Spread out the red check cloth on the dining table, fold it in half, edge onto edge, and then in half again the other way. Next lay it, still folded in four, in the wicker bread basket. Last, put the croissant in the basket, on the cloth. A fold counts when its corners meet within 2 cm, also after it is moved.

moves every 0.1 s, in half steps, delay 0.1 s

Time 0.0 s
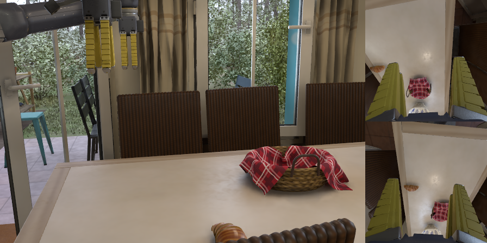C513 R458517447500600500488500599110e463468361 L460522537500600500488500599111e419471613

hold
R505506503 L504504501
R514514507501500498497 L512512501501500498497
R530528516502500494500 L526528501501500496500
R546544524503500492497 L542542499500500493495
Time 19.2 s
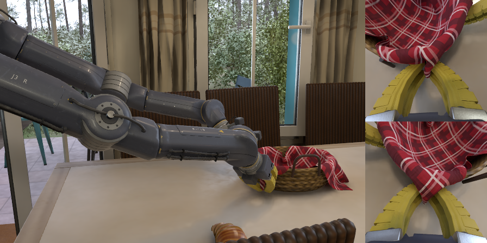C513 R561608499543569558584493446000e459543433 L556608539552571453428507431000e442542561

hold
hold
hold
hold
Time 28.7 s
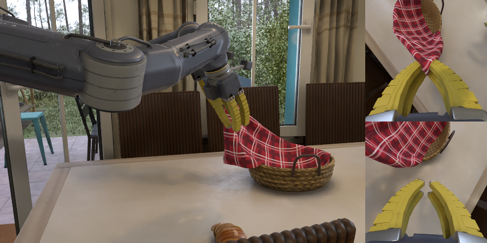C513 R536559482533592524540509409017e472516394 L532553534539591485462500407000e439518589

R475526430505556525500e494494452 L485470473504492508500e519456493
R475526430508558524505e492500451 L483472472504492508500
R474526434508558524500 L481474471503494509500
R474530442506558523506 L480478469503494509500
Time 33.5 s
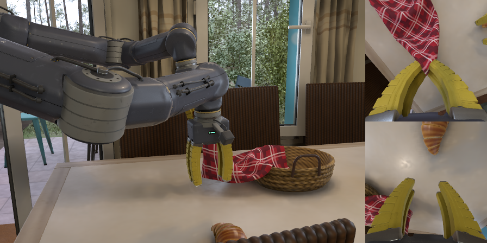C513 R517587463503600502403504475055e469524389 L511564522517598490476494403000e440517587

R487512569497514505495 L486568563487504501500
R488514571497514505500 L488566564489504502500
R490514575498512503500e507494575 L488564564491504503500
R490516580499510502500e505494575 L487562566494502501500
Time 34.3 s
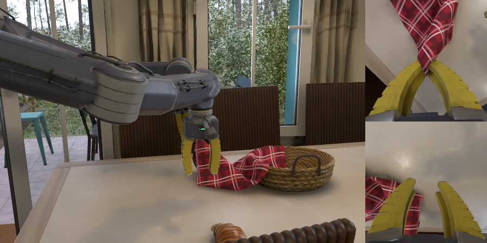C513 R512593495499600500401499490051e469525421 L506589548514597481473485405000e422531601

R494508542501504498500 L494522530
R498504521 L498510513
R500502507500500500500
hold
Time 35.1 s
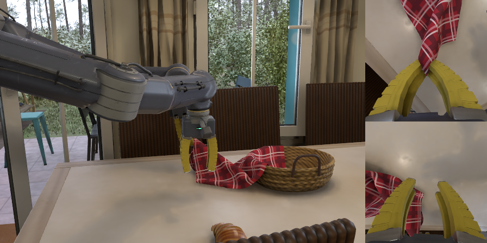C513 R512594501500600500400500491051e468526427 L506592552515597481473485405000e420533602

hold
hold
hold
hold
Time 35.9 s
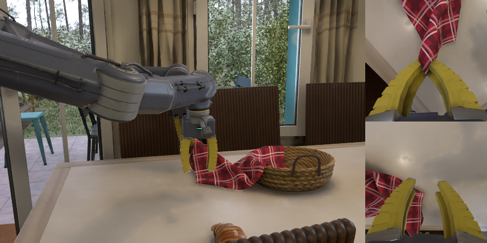C513 R512594501500600500400500491051e468526427 L506592552515597481473485405000e420533602

hold
hold
hold
hold
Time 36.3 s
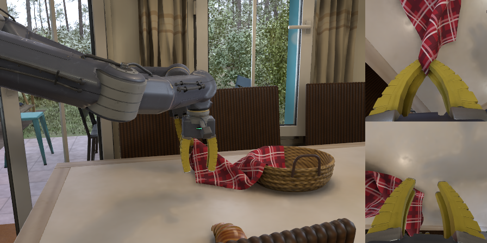C513 R512594501500600500400500491051e468526427 L506592552515597481473485405000e420533602

hold
hold
hold
hold
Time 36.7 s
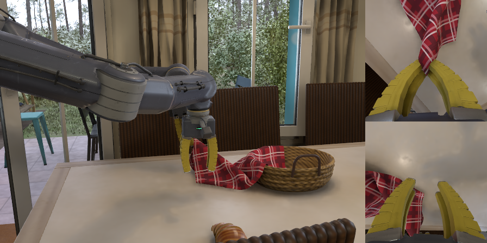C513 R512594501500600500400500491051e468526427 L506592552515597481473485405000e420533602

hold
hold
hold
hold
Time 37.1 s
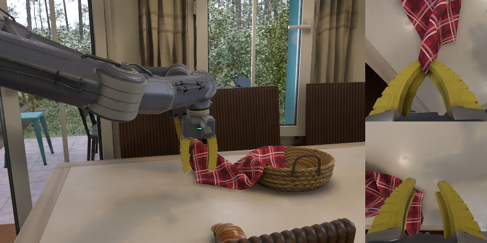C513 R512594501500600500400500491051e468526427 L506592552515597481473485405000e420533602

hold
hold
hold
hold
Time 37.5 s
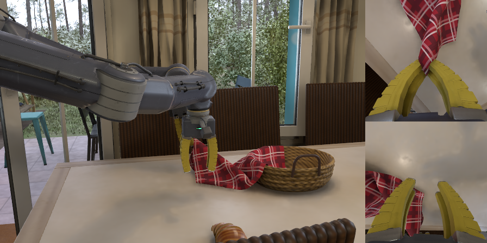C513 R512594501500600500400500491051e468526427 L506592552515597481473485405000e420533602

hold
hold
hold
hold
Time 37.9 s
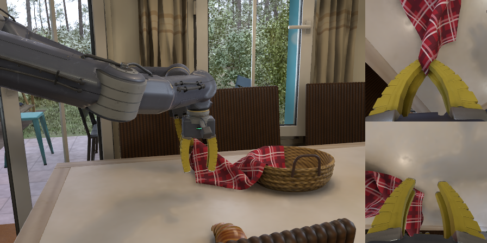C513 R512594501500600500400500491051e468526427 L506592552515597481473485405000e420533602

hold
hold
hold
hold
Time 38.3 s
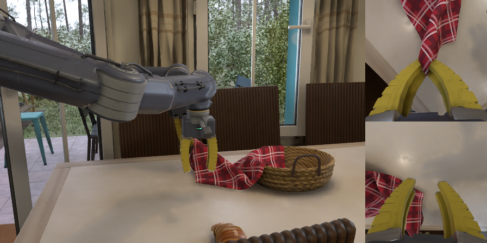C513 R512594501500600500400500491051e468526427 L506592552515597481473485405000e420533602

hold
hold
hold
hold
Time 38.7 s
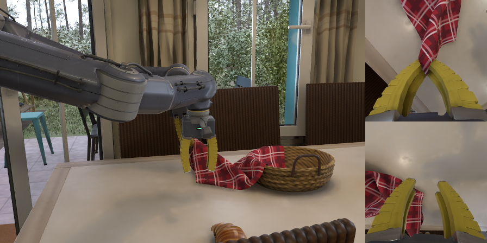C513 R512594501500600500400500491051e468526427 L506592552515597481473485405000e420533602

hold
hold
hold
hold
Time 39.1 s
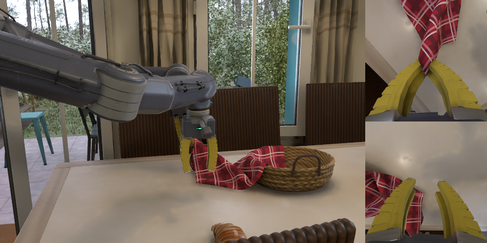C513 R512594501500600500400500491051e468526427 L506592552515597481473485405000e420533602

hold
hold
hold
hold
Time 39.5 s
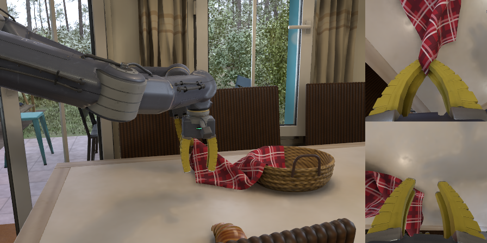C513 R512594501500600500400500491051e468526427 L506592552515597481473485405000e420533602

hold
hold
hold
hold
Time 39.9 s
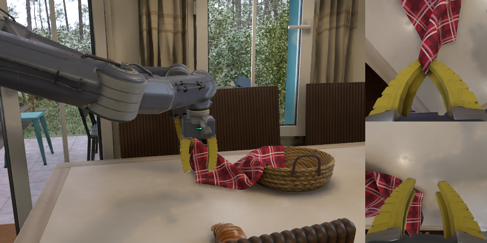C513 R512594501500600500400500491051e468526427 L506592552515597481473485405000e420533602

hold
hold
hold
hold
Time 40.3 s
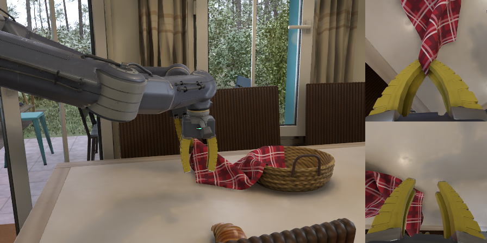C513 R512594501500600500400500491051e468526427 L506592552515597481473485405000e420533602

hold
hold
hold
hold
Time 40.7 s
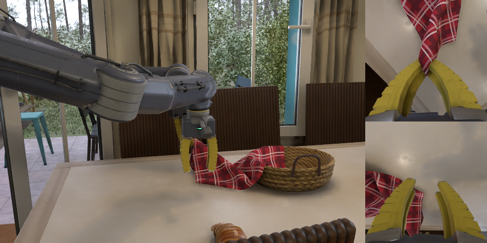C513 R512594501500600500400500491051e468526427 L506592552515597481473485405000e420533602

hold
hold
hold
hold
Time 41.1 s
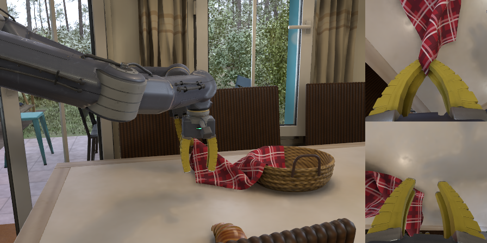C513 R512594501500600500400500491051e468526427 L506592552515597481473485405000e420533602

hold
hold
hold
hold
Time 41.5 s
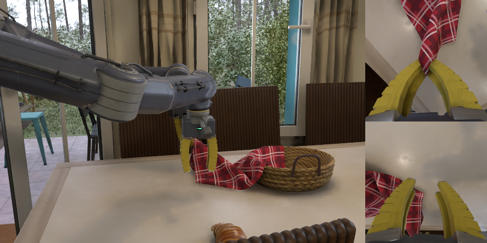C513 R512594501500600500400500491051e468526427 L506592552515597481473485405000e420533602

hold
hold
hold
hold
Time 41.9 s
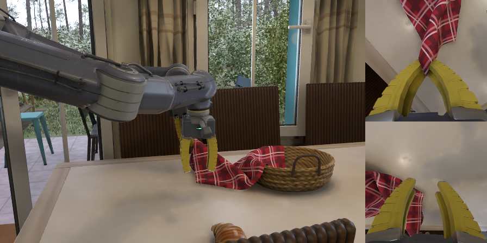C513 R512594501500600500400500491051e468526427 L506592552515597481473485405000e420533602

hold
hold
hold
R496498488 L499490497
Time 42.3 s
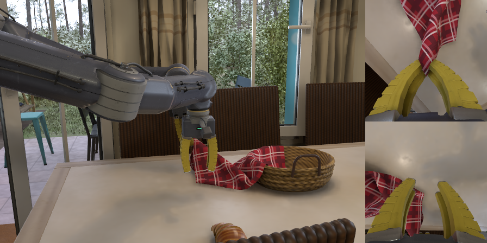C513 R512594501500600500400500491051e468526427 L506592552515597481473485405000e420533602

R492496473 L501476496
R487496448 L501452491
R481494427 L503434488
R475492411 L504418483
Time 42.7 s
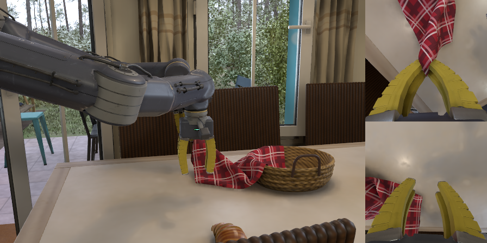C513 R509593494500600500400500491051e469526420 L506585551515597481473485405000e421530603

R474492406 L502414475
R473494404 L506418463
R474496406 L509426448
R476498407 L513434431
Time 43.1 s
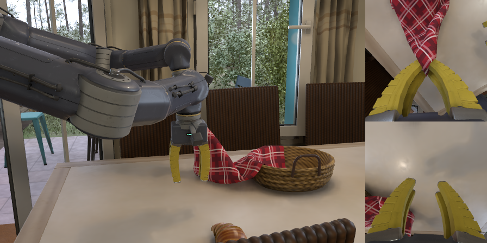C513 R504592475501600500400501491051e469527398 L506569544515597481473485405000e425522603

R477500409 L514440422
R478500418 L514448415e550480451
R480500429 L515454414e547484448
R486500449 L514470411e548490443
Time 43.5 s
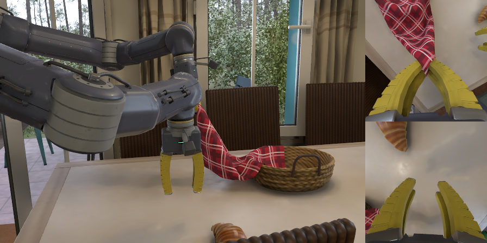C513 R499592457500600500400500491051e465527379 L509557528515597481473485405000e434516596

R492500468 L514482411e545494441
R496500488 L514496408
L515500409
L512502414
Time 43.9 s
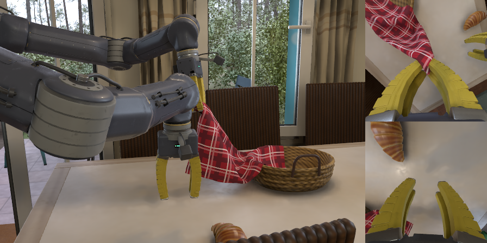C513 R497592451500600500400500491051e463526372 L512553510514597481473485405000e443514583

L511504423
R500500500 L507504442
L506502463
L503500485
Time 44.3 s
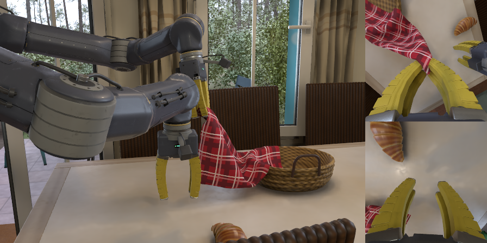C513 R497592451500600500400500491051e463526372 L514554496514597481473485405000e450514571

hold
L500500500
hold
hold
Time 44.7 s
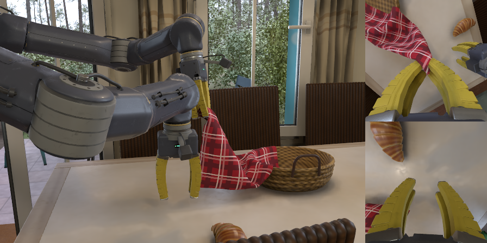C513 R497592451500600500400500491051e463526372 L514554494515597481473485405000e450514570

L500500500
hold
hold
hold
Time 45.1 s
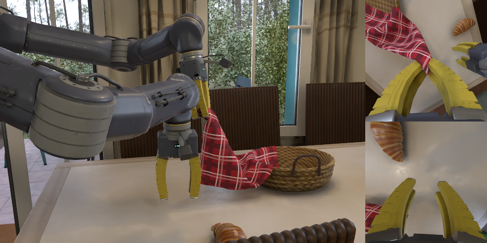C513 R497592451500600500400500491051e463526372 L514554494515597481473485405000e450514570

hold
hold
hold
hold
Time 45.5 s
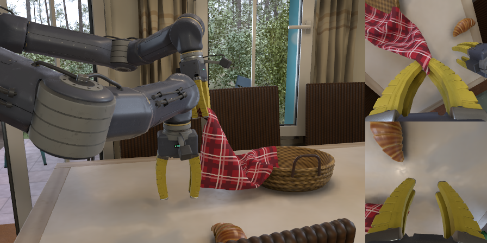C513 R497592451500600500400500491051e463526372 L514554494515597481473485405000e450514570

hold
hold
hold
hold
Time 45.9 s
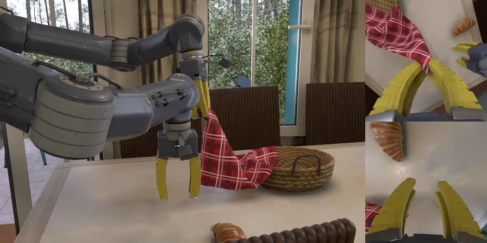C513 R497592451500600500400500491051e463526372 L514554494515597481473485405000e450514570

hold
hold
hold
hold
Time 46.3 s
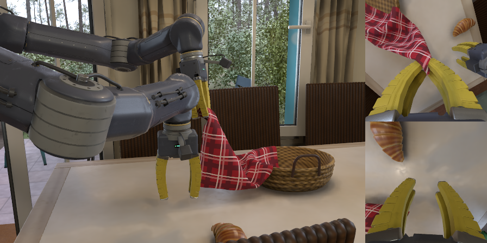C513 R497592451500600500400500491051e463526372 L514554494515597481473485405000e450514570

hold
hold
hold
hold
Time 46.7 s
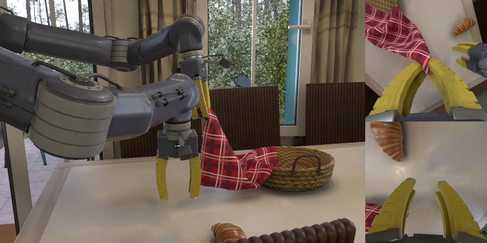C513 R497592451500600500400500491051e463526372 L514554494515597481473485405000e450514570

hold
hold
hold
hold
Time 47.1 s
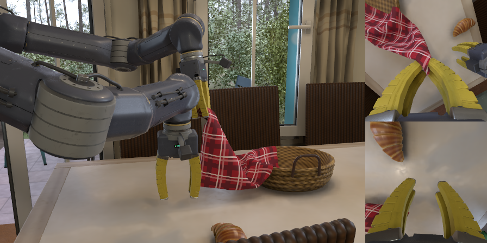C513 R497592451500600500400500491051e463526372 L514554494515597481473485405000e450514570

hold
hold
hold
hold
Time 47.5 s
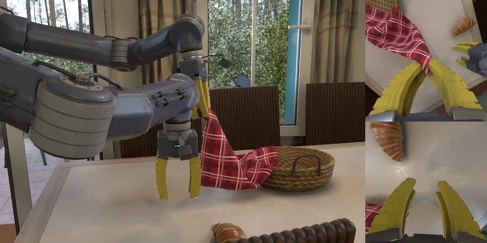C513 R497592451500600500400500491051e463526372 L514554494515597481473485405000e450514570

hold
hold
hold
hold
